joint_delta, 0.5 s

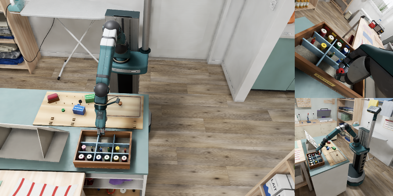R joints 2 34 90 19 0, 709 -12 96, 0 0 -100, 100 -4 0, 13, tips 14 31 125, 21 60 125, 4 58 126. Torso joints 588. Base. Camera 1401 212 1133, -68 0 -73, -5 100 6

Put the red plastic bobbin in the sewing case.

R417598337562506487t500509498i499495499m500496498 B500500500
